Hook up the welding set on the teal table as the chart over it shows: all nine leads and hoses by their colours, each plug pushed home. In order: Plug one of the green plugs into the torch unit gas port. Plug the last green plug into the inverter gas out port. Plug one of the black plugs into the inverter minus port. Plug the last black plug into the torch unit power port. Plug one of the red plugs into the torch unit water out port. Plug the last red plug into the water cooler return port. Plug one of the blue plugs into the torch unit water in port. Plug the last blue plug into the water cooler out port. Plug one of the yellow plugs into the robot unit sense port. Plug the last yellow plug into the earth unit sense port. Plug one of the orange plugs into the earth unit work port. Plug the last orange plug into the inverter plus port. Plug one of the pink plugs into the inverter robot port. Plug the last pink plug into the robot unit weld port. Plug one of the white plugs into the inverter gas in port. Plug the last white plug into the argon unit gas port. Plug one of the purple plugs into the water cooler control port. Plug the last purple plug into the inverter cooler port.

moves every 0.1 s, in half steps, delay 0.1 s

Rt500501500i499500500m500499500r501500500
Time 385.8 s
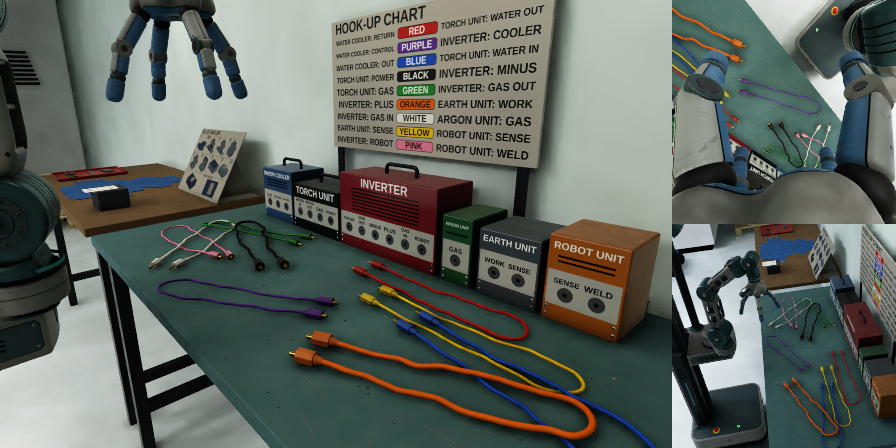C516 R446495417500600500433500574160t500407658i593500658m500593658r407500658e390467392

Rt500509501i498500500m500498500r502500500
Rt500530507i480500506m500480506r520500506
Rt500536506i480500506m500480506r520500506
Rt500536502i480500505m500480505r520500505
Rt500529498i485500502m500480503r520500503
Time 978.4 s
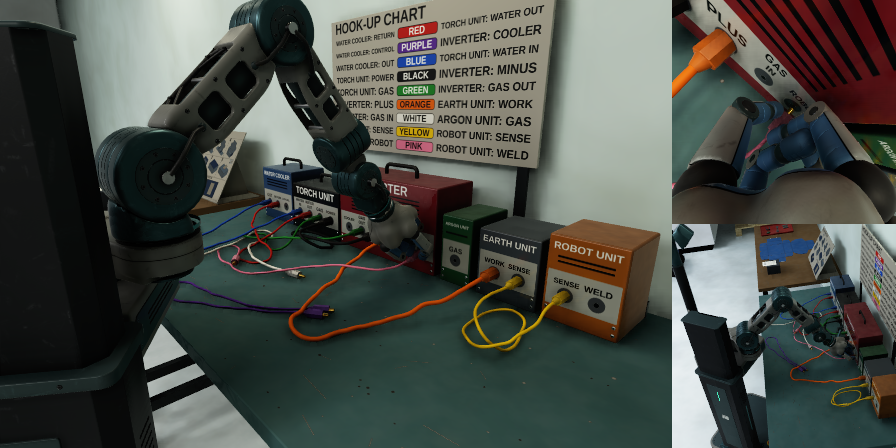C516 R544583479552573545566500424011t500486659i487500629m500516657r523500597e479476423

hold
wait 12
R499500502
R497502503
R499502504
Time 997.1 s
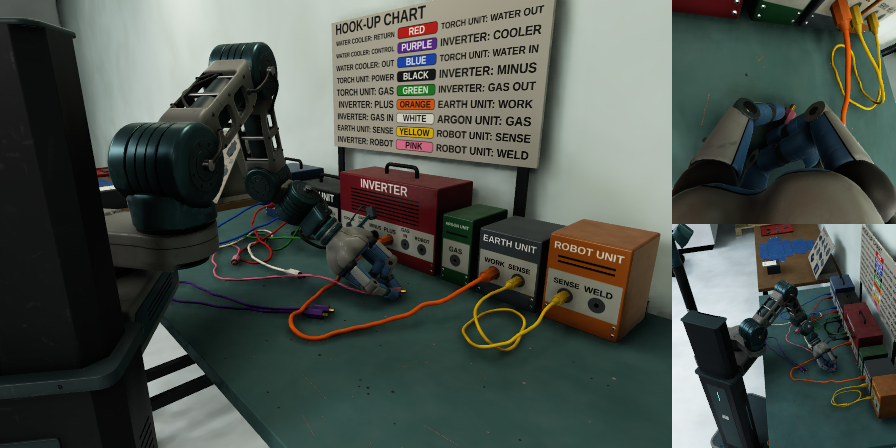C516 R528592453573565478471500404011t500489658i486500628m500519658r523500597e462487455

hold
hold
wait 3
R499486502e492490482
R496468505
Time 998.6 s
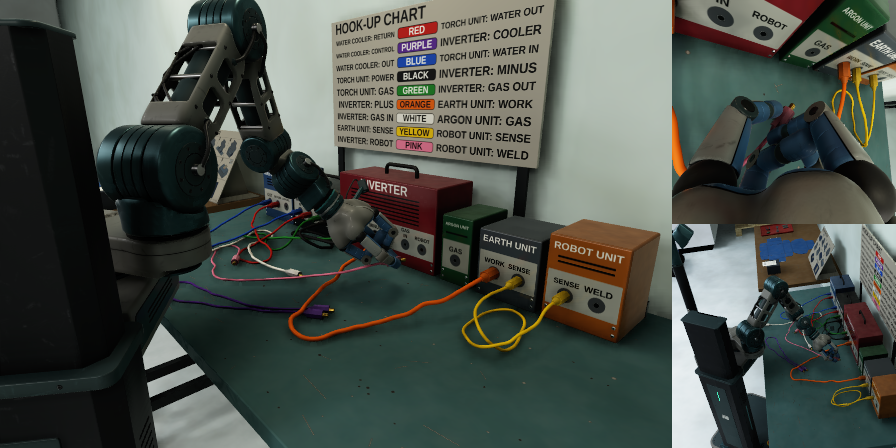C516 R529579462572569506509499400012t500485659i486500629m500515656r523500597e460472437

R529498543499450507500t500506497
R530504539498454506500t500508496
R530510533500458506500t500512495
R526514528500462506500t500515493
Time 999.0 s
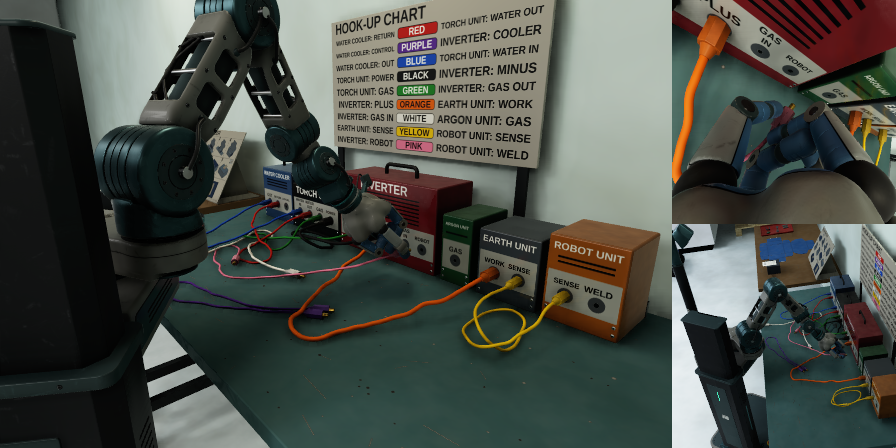C516 R535578472561573530545499411012t500485659i487500629m500516657r523500597e469470426

R524516521499472504500t500517492
R520514517500484503500
R511510512502492501500
hold
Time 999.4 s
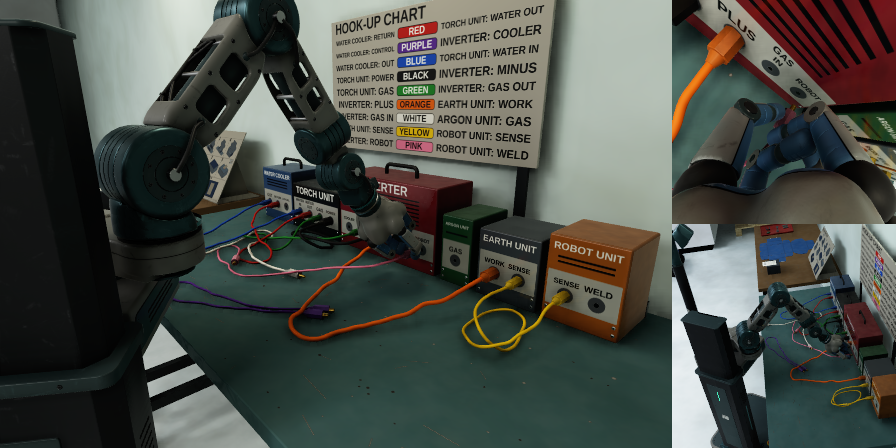C516 R540581477554574539559499419011t500490657i487500629m500520658r523500597e475473424

hold
hold
hold
hold
hold
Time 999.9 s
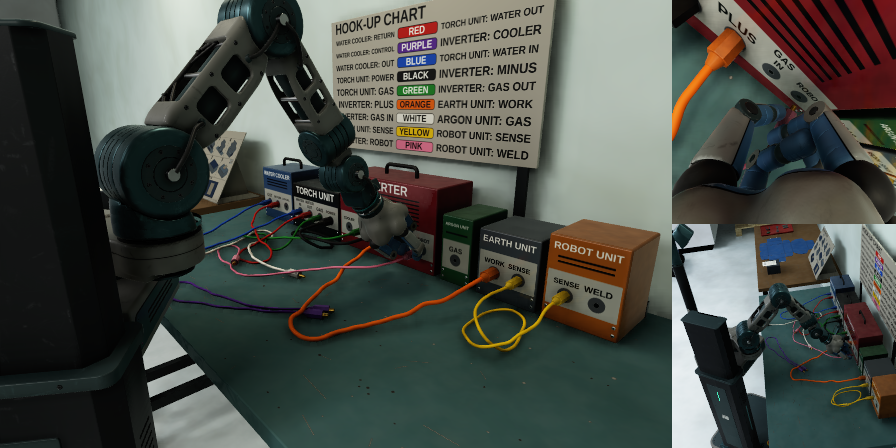C516 R540581477554574540560500420011t500490657i487500629m500520658r523500597e475473424

R505500504499500502500
R509498511496502505500
R510498513
R508500509
R506500502499500502500
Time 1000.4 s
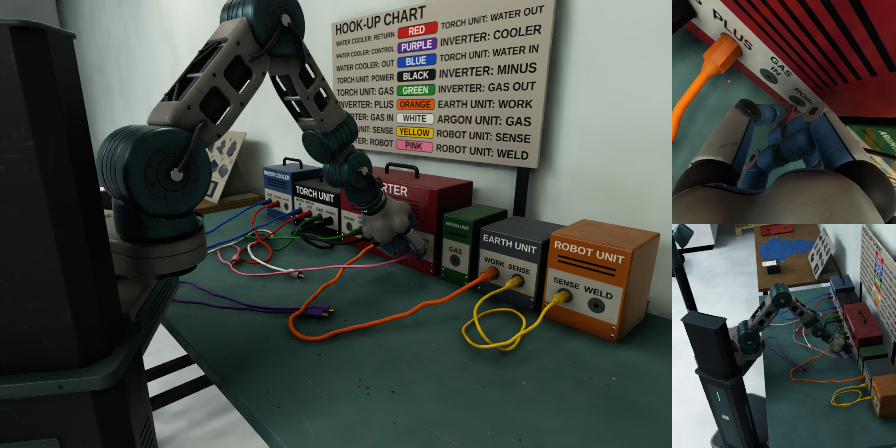C516 R541581479552576538559500419011t500490657i487500629m500520658r523500597e476473426

hold
hold
hold
hold
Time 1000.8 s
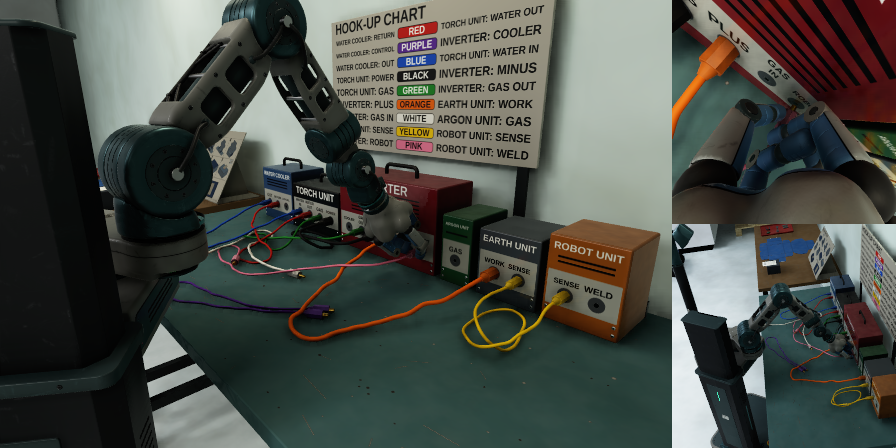C516 R542581479552577538559500419011t500490657i487500629m500521659r523500597e476473426

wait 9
R500498503
R502498504
R506498505
R508500506
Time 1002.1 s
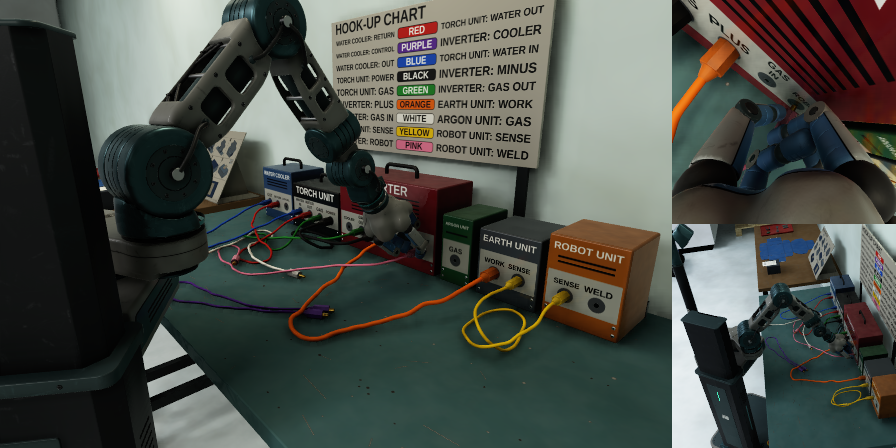C516 R542581479552577538559500419011t500491657i487500629m500521659r523500597e476473426

R506500505
hold
hold
R505498504
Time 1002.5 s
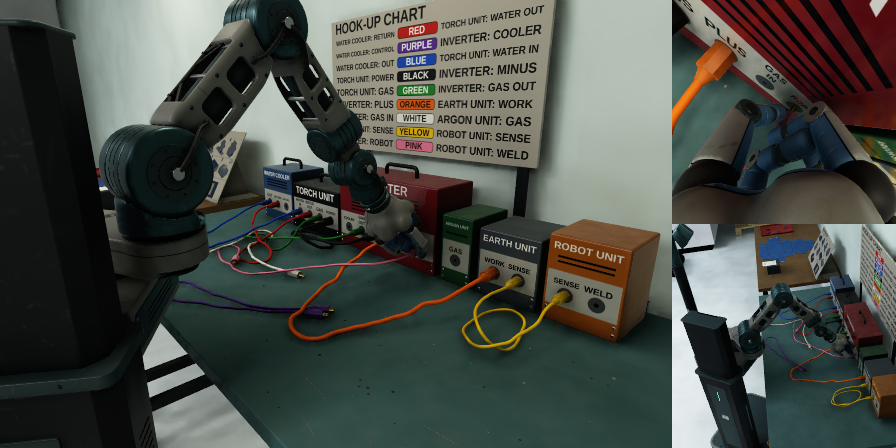C516 R543581480552577538559500419011t500491657i487500629m500521659r523500597e477474426

R508498506
R509498508
R509498511
hold
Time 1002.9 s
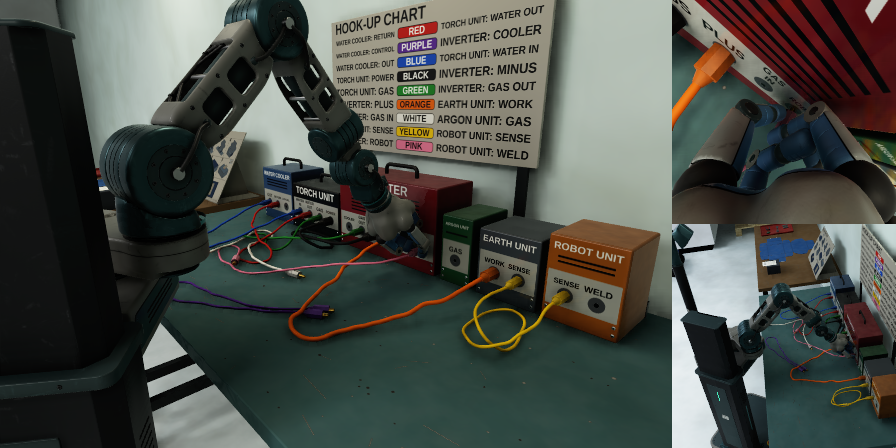C516 R543581480551577537559500419011t500491657i487500629m500521659r523500597e477474427

R508498506
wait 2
Rt500492499m500504499
Rm500505499
Rm500505499
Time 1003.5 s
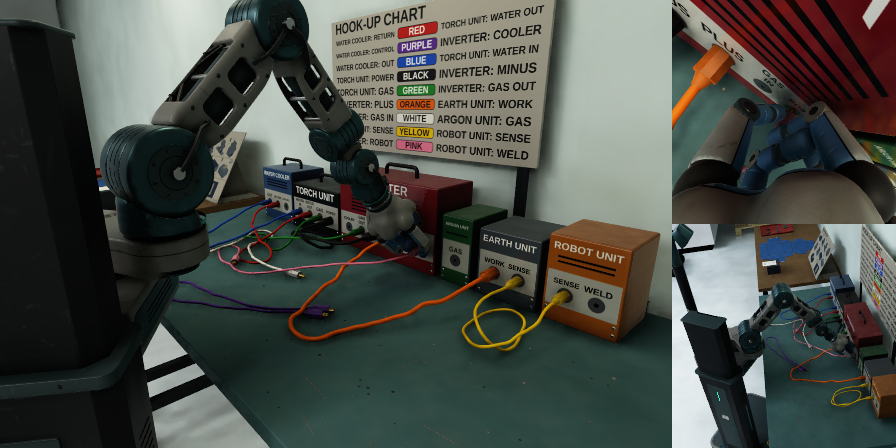C516 R544581481552577538559500419018t500486656i486500628m500523658r523500597e477474427

Rt500491500i501500501m500501500
Rt500491502m500498500
Rt500494502m500497500
Rt500498501
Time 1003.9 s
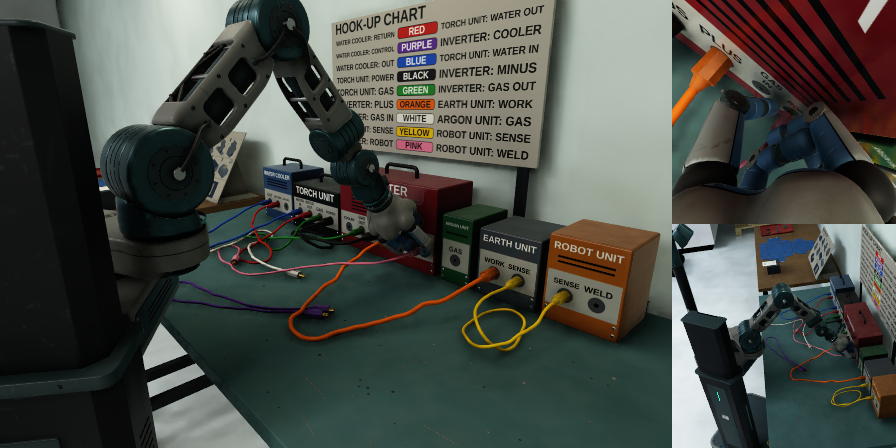C516 R544581481552576538559500419028t500477657i486500629m500524658r523500597e477474427

hold
Rt500501500m500499500
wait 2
R494498495499498502500
R486498488499496502500
R480504483497494503500
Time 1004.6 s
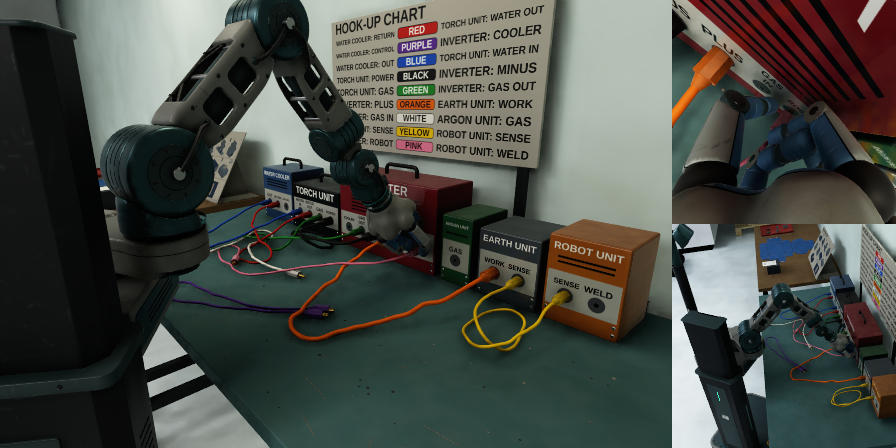C516 R543581481552576538560500420026t500477658i487500629m500522658r523500597e477474427

R482508484499492502500i499500499
R486514488501492498500t500501500e499508483
R488516490505496494500
hold
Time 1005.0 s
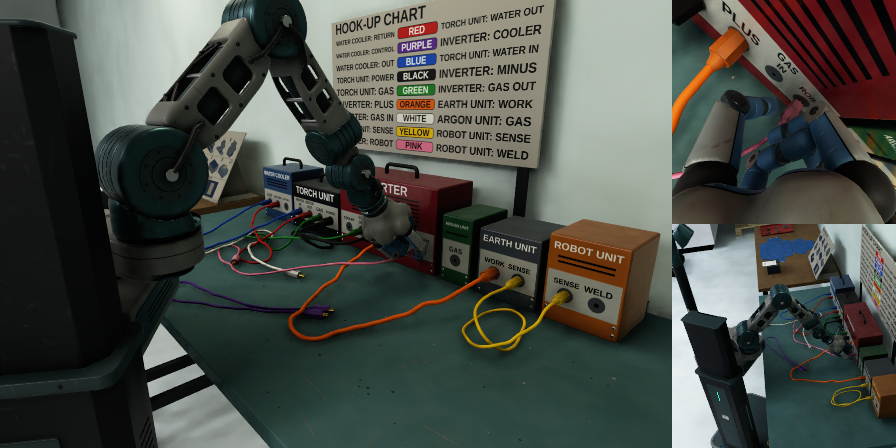C516 R540583478550576541564500423026t500477658i487500629m500522658r523500597e476473424

hold
hold
R497500497500498500500
R493500496503498500500
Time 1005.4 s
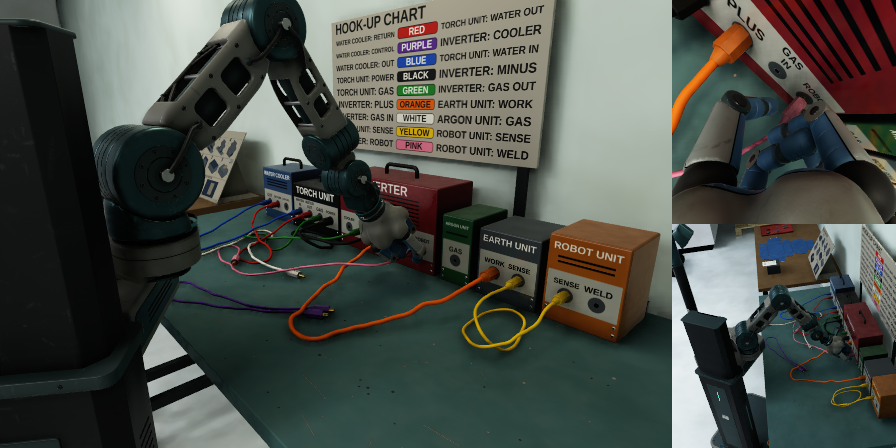C516 R539583477551575542564500423025t500478658i488500630m500522658r523500597e476474423

hold
hold
hold
Rt500508501m500495500
Rm500492498
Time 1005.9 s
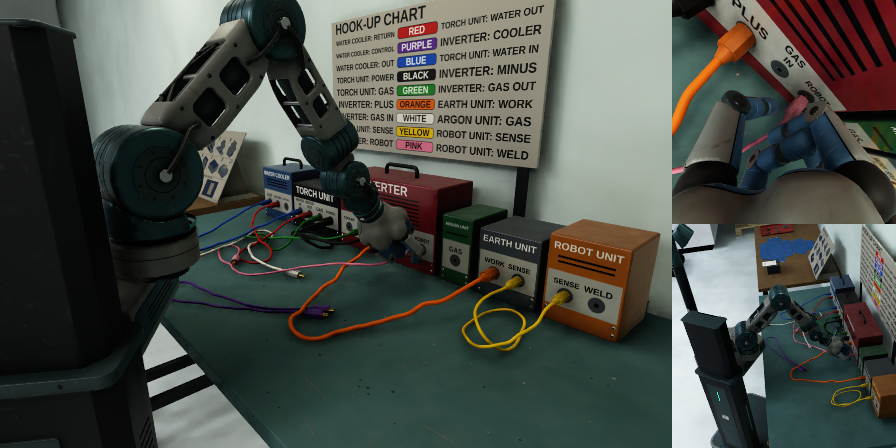C516 R539583477551574543564501423025t500478658i487500630m500522658r523500597e476474422

Rt500509500m500491497
Rt500507499m500491497
Rm500491496
Rt500504499m500490496
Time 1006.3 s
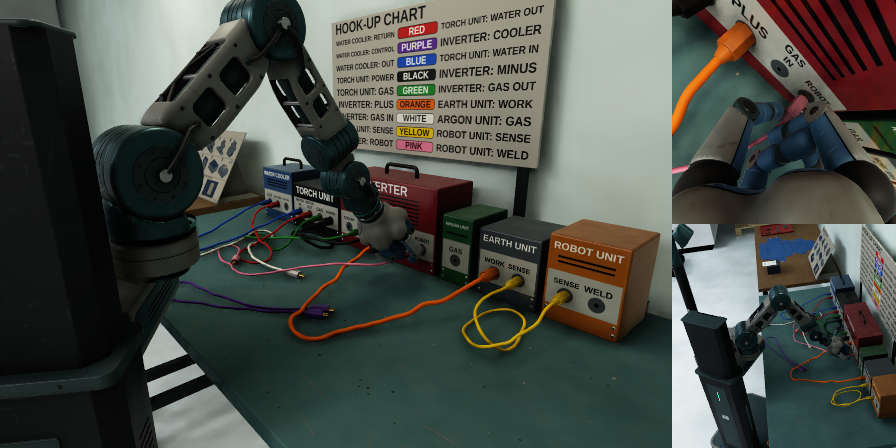C516 R538583477551574543564501423007t500488658i487500630m500515656r523500597e476474422

Rt500505498m500490496
Rt500507497m500490495
Rt500508496m500490495
Rt500509495
Rt500509494
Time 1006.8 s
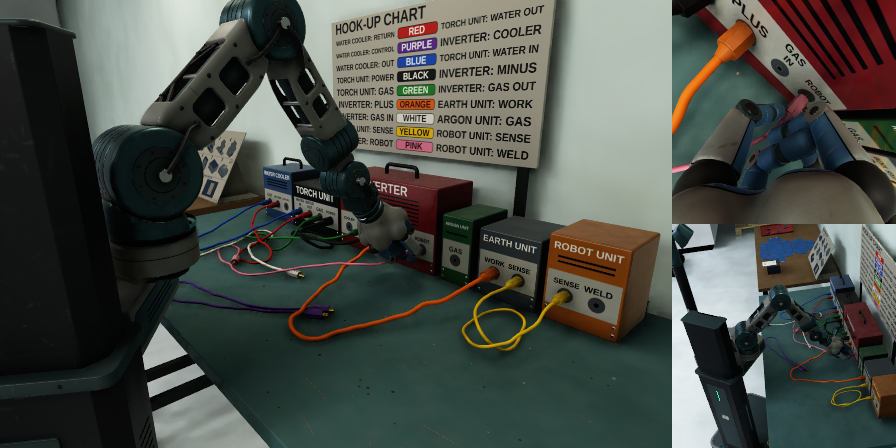C516 R538583477551574543564501423004t500490658i487500630m500512656r523500597e476474422

hold
hold
R507494498
R512492495
